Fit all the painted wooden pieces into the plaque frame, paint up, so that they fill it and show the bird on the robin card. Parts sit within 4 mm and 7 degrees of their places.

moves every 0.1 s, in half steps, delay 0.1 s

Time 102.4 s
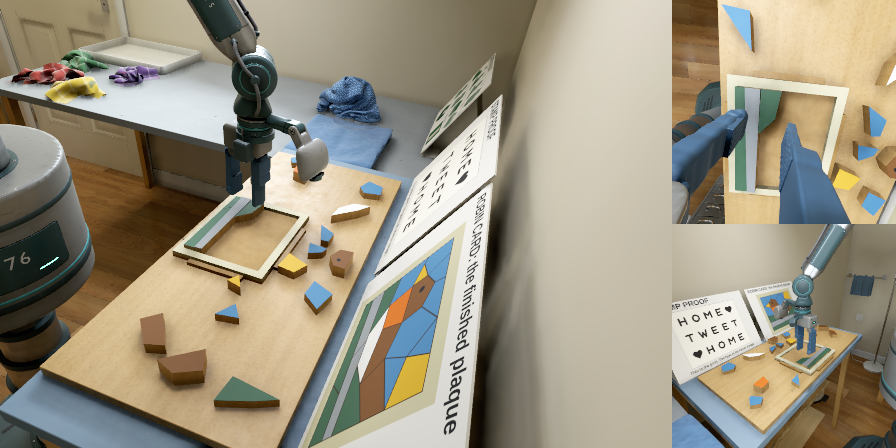C534 R471623435500600500586500448045e415481425

R503494411498526500500
R504496404498526498500
R503496400498526498500
R499496399500528500500
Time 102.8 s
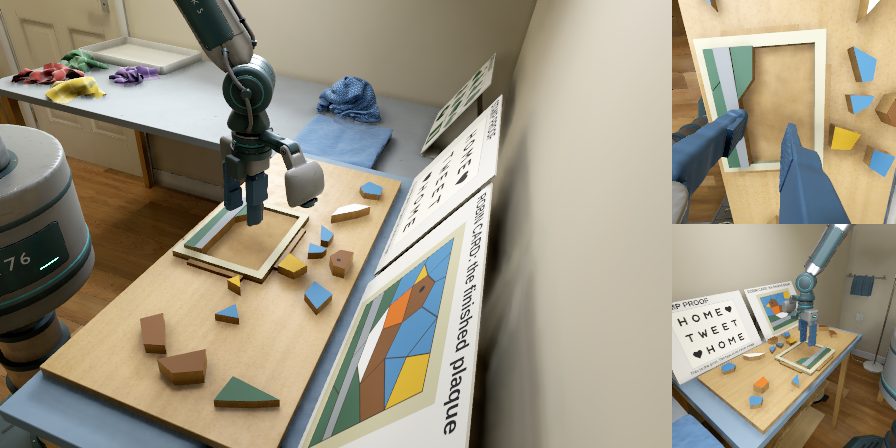C534 R472622414500600500573500432045e415481413

R501496399500528500500
R501498399498528500500
R501496401498528500500
R502494403498526500500
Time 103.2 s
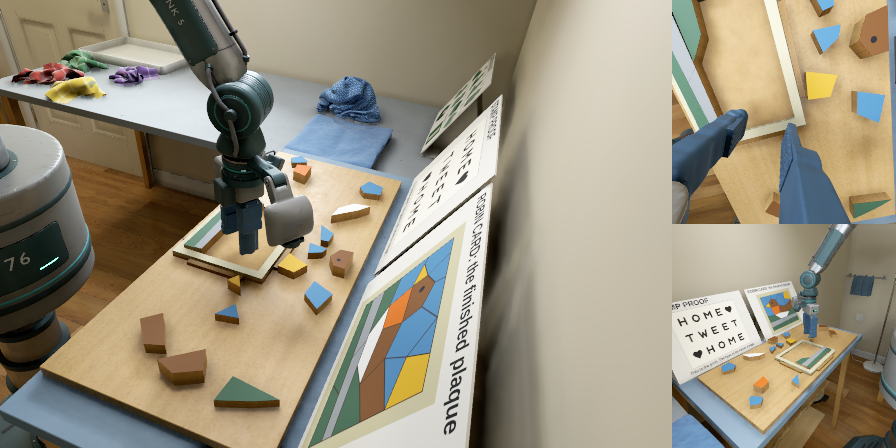C534 R472622393500600501558501418045e415482401

R502494403498526498500
R501498401498528498500
R503498400498528500500
R507498402498526500500
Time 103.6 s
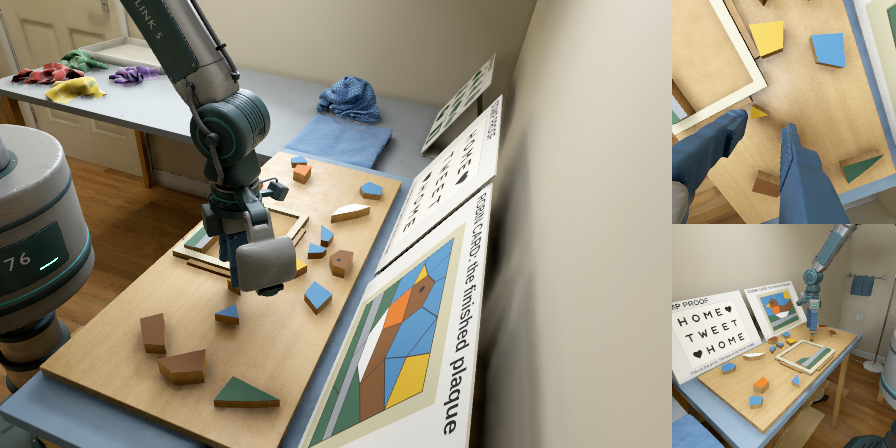C534 R473622372500600501540501408045e415485390

R508496404498526500500
R504498404498528500500
R502498407498526500500
R501500413498524500500
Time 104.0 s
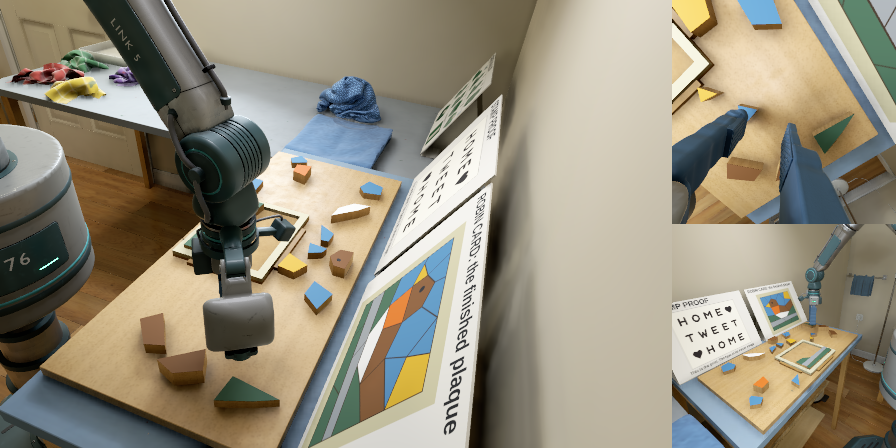C534 R475622352500600501521501402045e415489380

R503504425498522498500
R503510439498518498500
R501516453498514498500
R499522468498510500500
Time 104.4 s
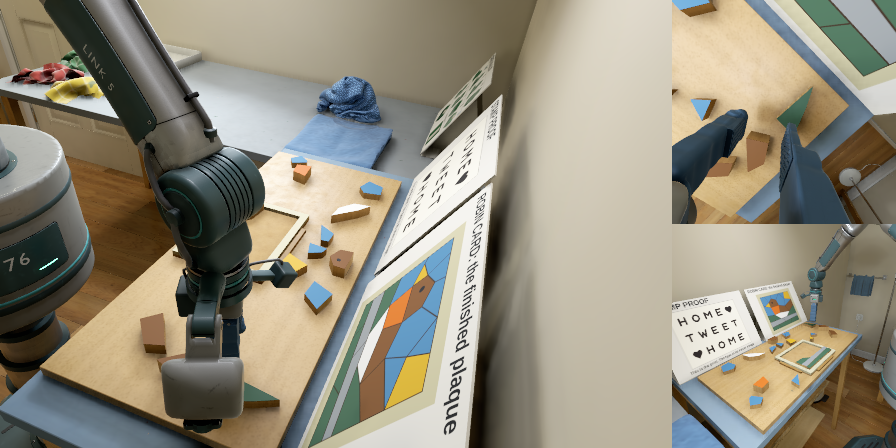C534 R476624337500600500506500400045e416494373

R499522482
R501520492500502500500
R500514498
R496508499
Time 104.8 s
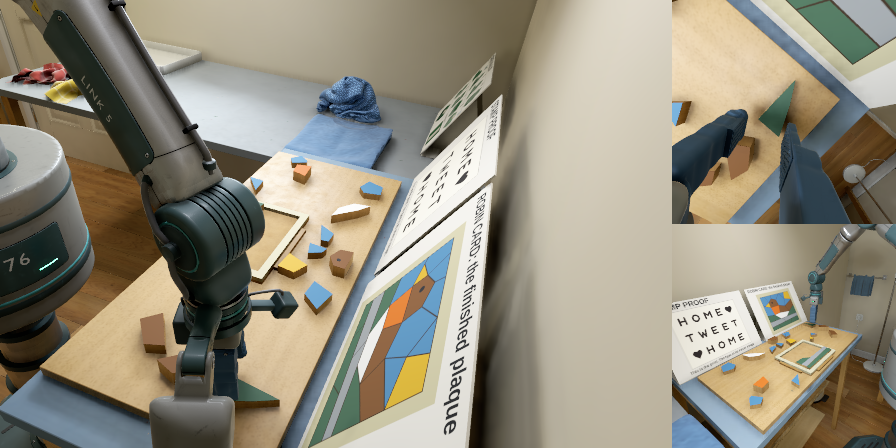C534 R476628333500600500503500400045e418497370

R498502500
hold
hold
hold
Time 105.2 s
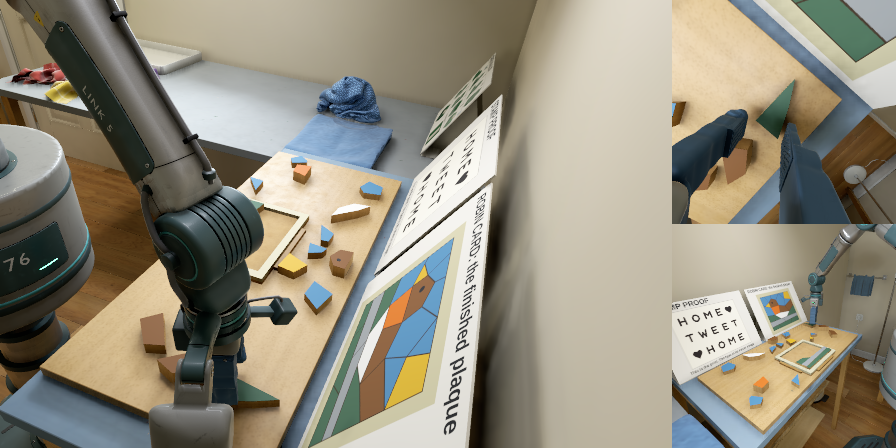C534 R476629333500600500503500400045e418498370

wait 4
R500498502
hold
hold
R498496500
hold
R498500502500502498500
R501504504
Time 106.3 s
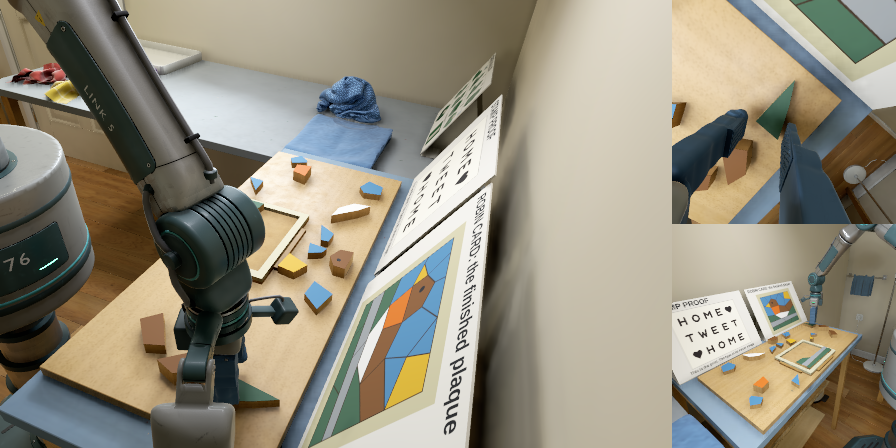C534 R476630333500600500502500400045e418498370

R501508504
R500510502
R500510502
R498510502
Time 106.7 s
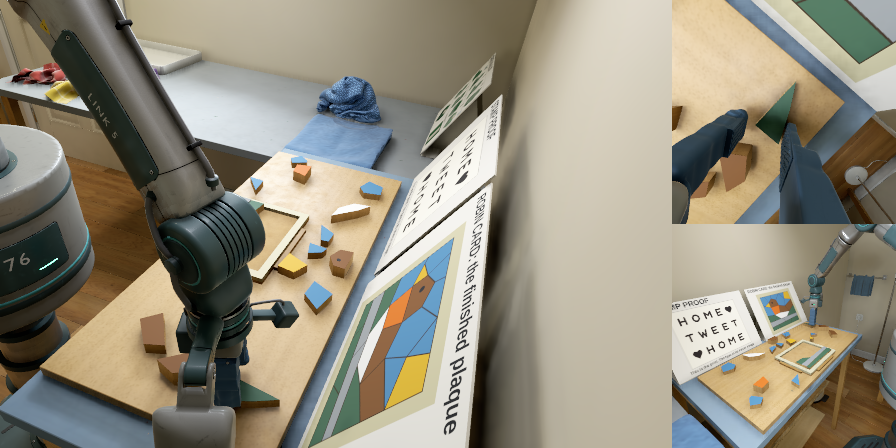C534 R477632333501600500502500400045e419500370

R498510502
R496510503
R498508500
R498508500
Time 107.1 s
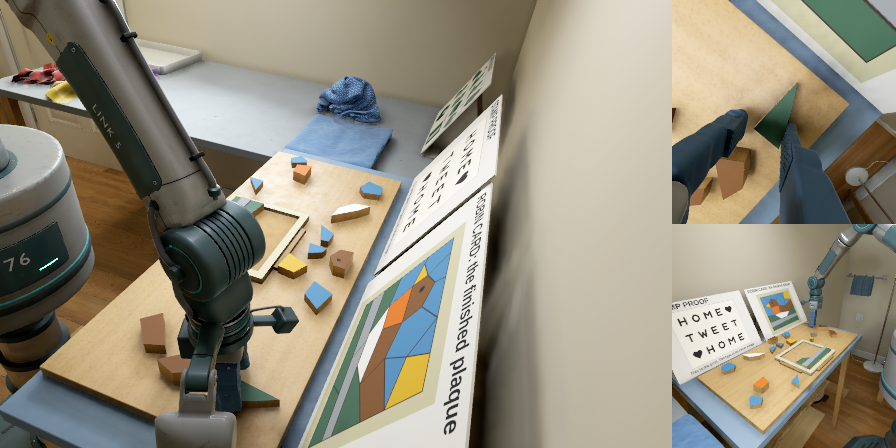C534 R476634334501600500502500400045e420501369

R498506500
R498504500
hold
hold
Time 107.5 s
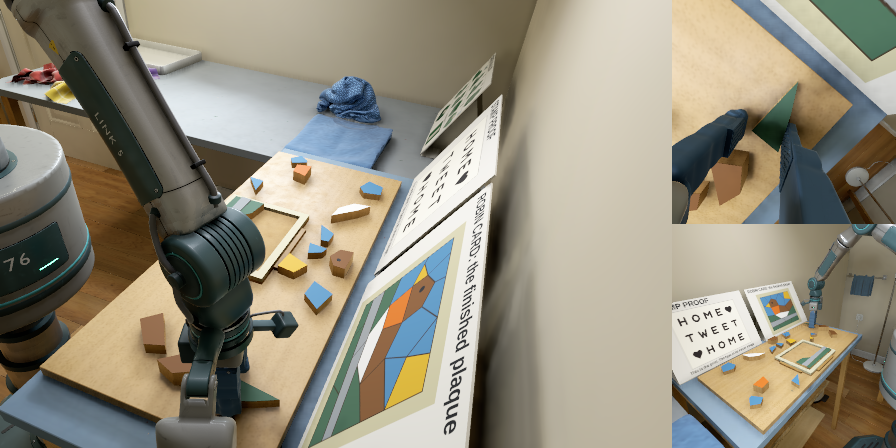C534 R476636334501600500502500400045e420502369

R498498500500500500487
hold
hold
hold
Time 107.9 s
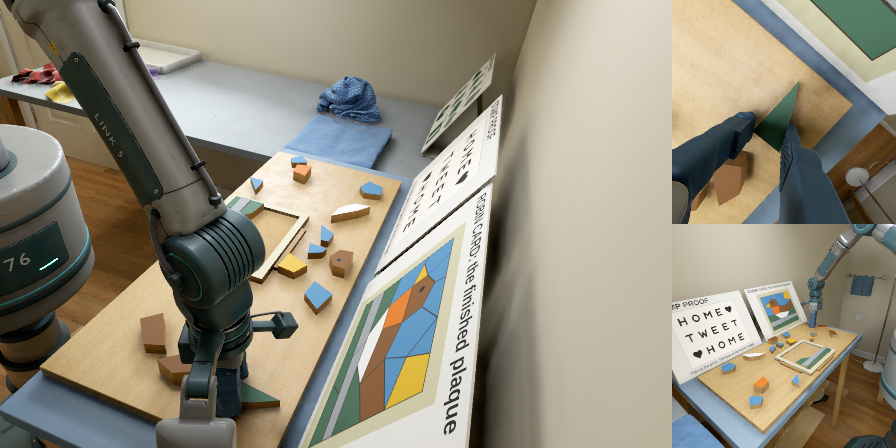C534 R476636333500600500502500400036e421502369

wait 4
R498490502
R500480500
R500470500
R498462500
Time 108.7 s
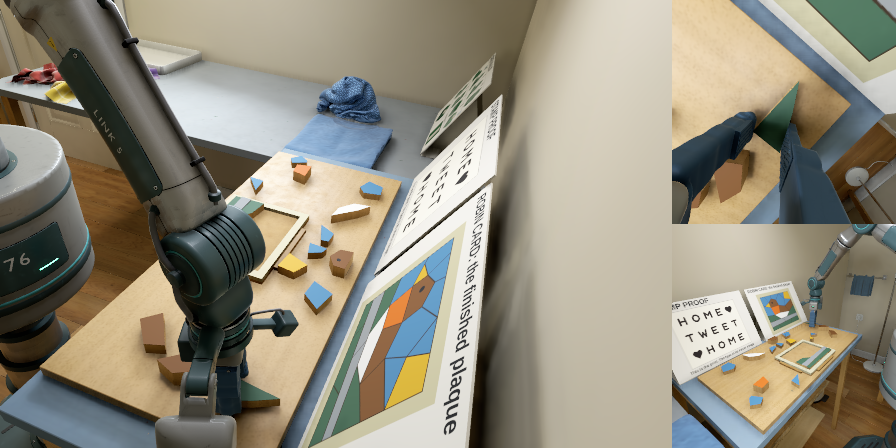C534 R477634333501600500502500400035e419500369

R498458502
R499460506
R498468510500496500500
R494478517500490500500
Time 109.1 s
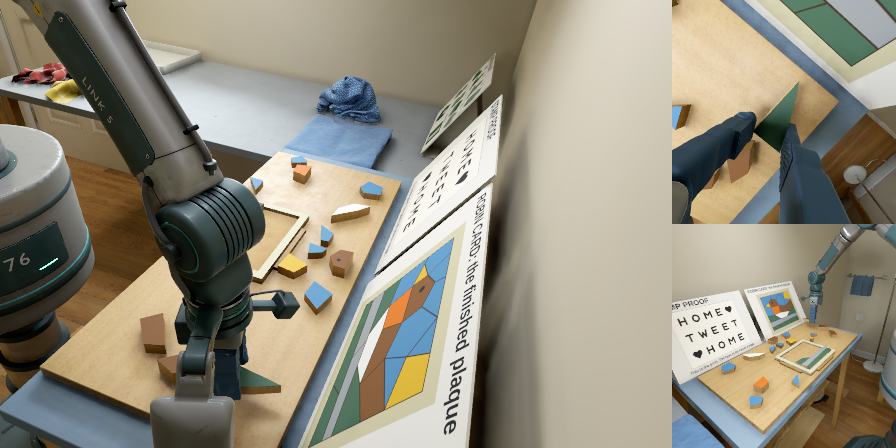C534 R477626334501600500502500400035e417496371

R491490524500484500500
R489498532500478500500
R488500542500474500500
R489498550500468500500
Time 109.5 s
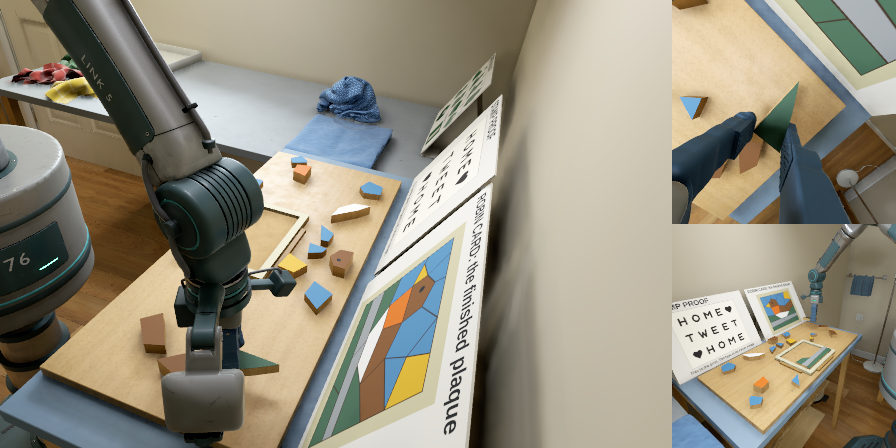C534 R475625339501600500515500401036e416492375

R489496558500464500500
R487496561500462500500
R485496561500462500500
R481498562502462502500
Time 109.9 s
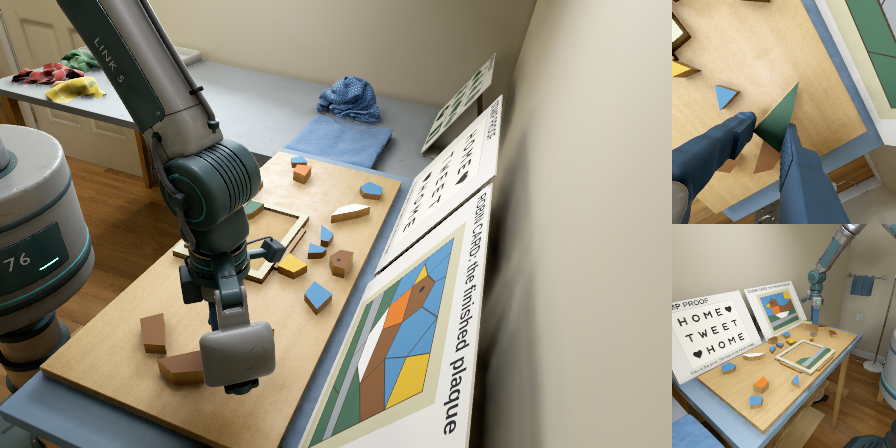C534 R473624351501600499541499409036e415488381

R481496564502462500500
R484496565500462500500
R484496565500460500500
R484498565502460502500
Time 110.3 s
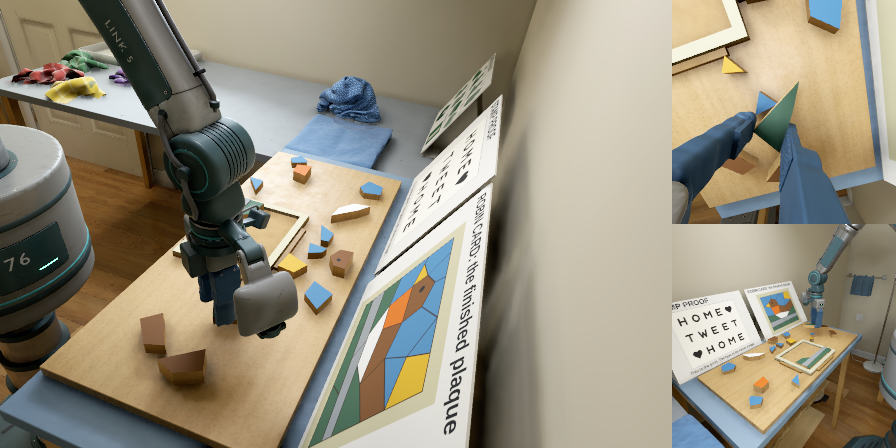C534 R470624365501600499565499424036e414484388

R484496565502462500500
R486496565500462500500
R484496565500462500500
R483498563502460500500
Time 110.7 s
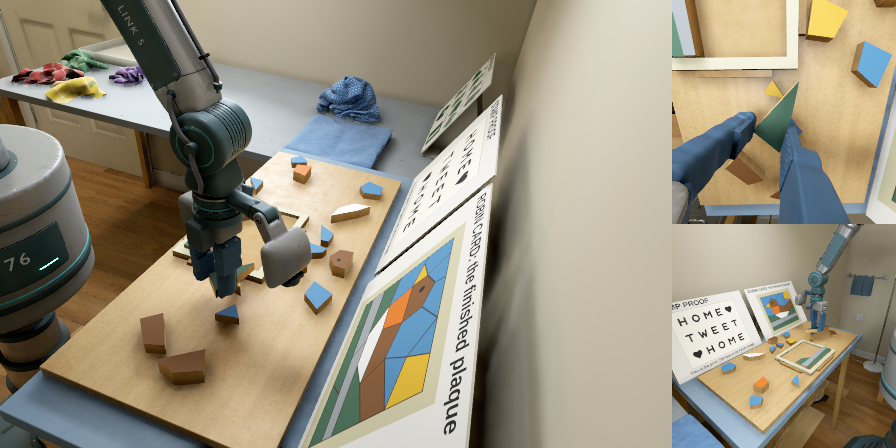C534 R467624378500600499584499446036e413482396

R483498563502460500500
R483498563502462500500
R483498561502462500500
R481498560502462500500
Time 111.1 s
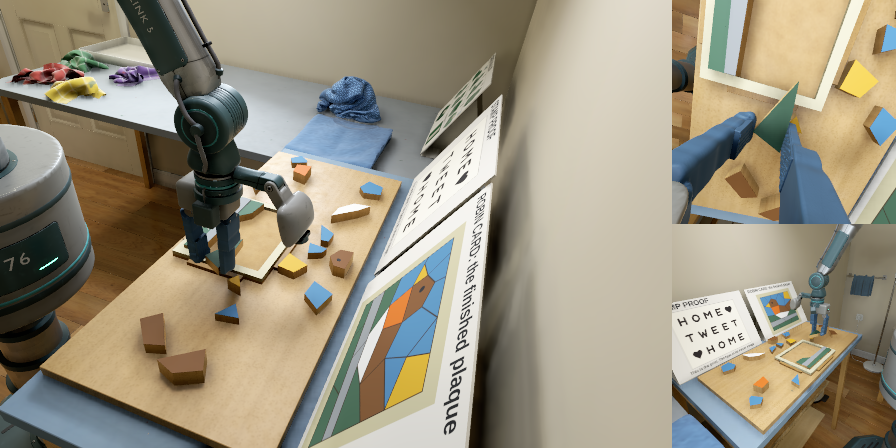C534 R464624392501600500596499472035e412479403

R480500558500464500500
R484500555500466500500
R487502548500470502500
R490502538502476502500
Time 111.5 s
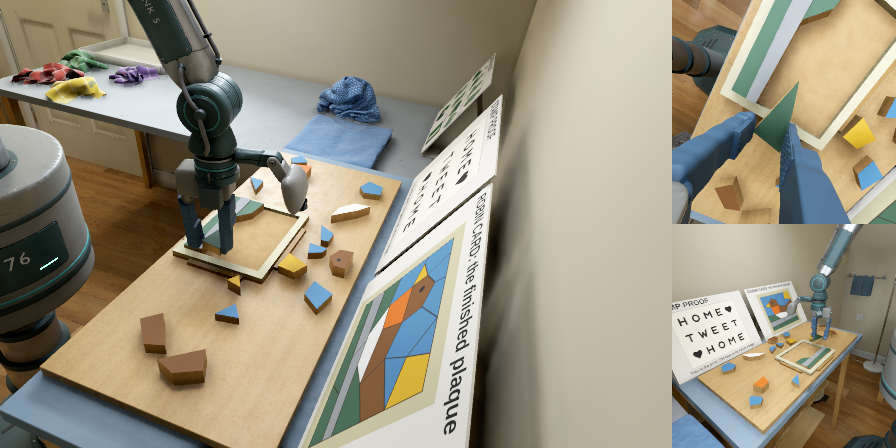C534 R461625404500600499600500498035e412478409

R492506526502482500500
R492510517502488500500
R496512511500494500500
R497510505500496500500
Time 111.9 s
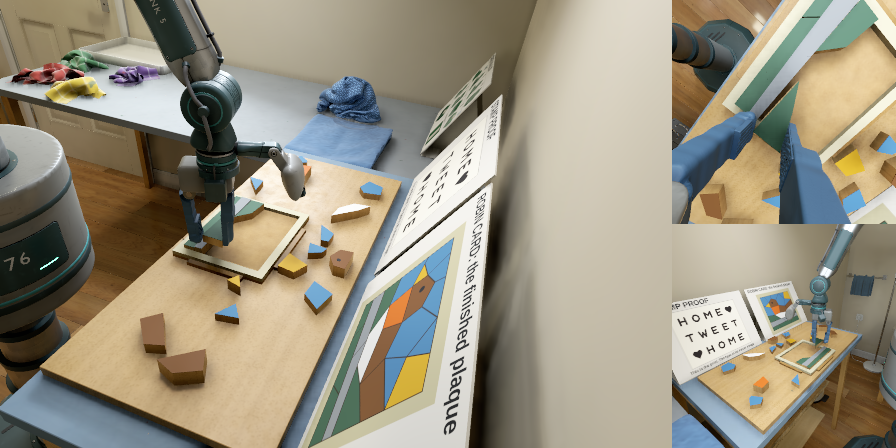C534 R460626409500600500600500509035e413479411

R498506500
R496504499
hold
hold
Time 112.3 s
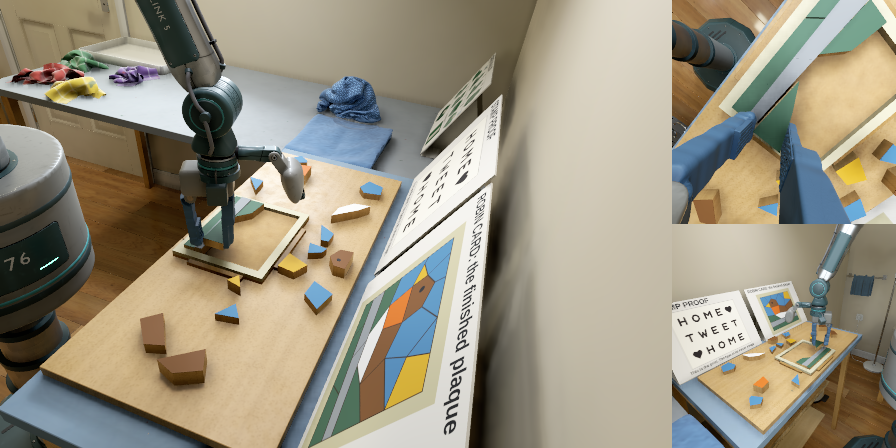C534 R460628409500600500599500511035e414480411

hold
R498498498
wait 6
R498498498
hold
hold
hold
hold
R498500498
R497502496
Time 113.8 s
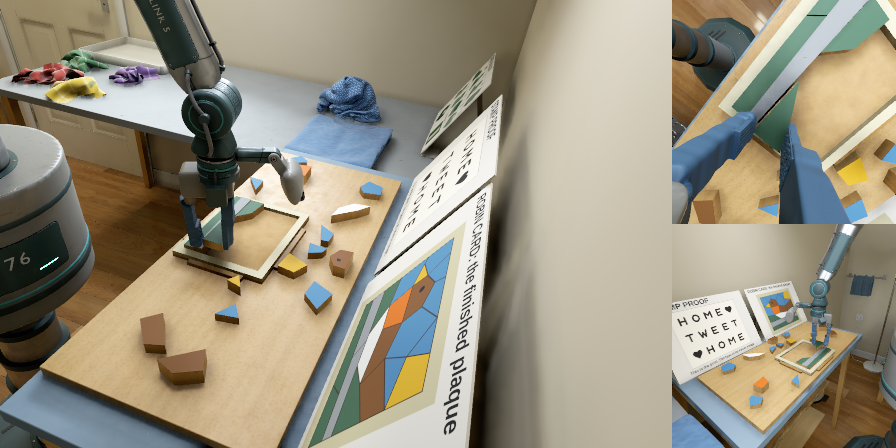C534 R460629409500600500599500511035e415480411

R497504496
R498502498
R498502500
R498502500
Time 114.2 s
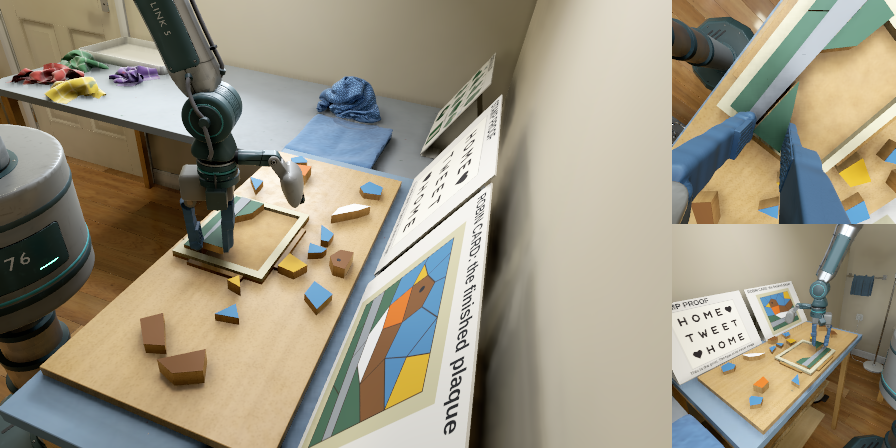C534 R460630409500600500599500511035e415481411

R498502498
hold
R496498499
hold
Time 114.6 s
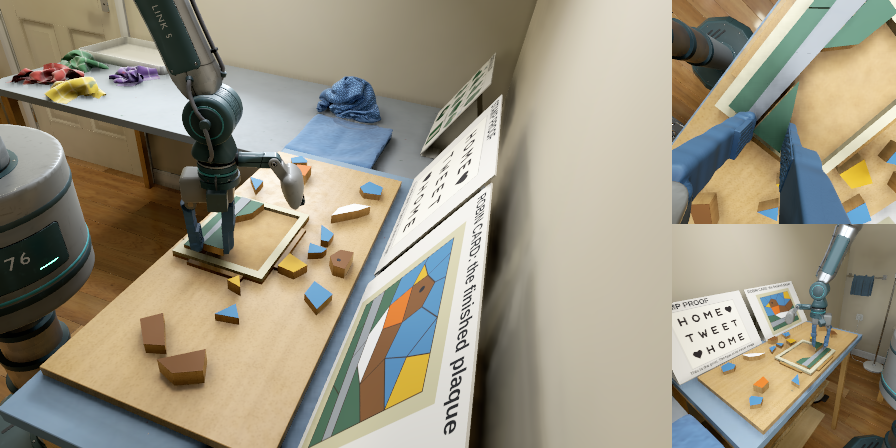C534 R460631408500600500599500511035e416482411

R494500499
hold
hold
hold
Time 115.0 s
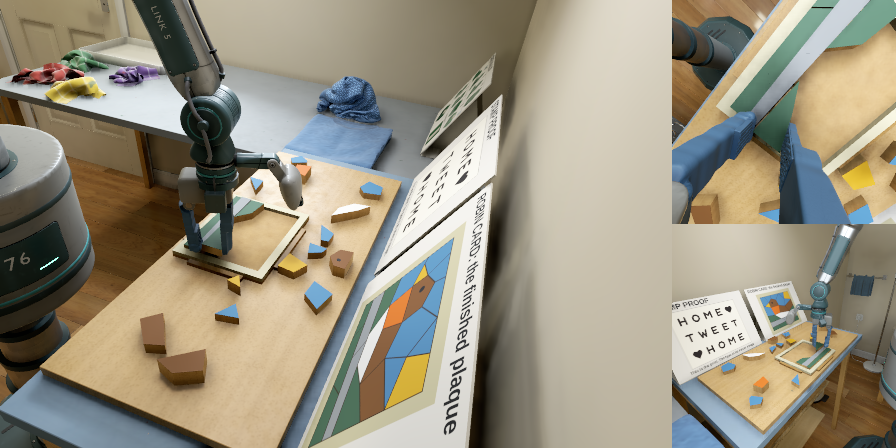C534 R459631408500600500599500511035e416482411

R498498498
hold
hold
R496496499
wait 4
R496498501
R494498501
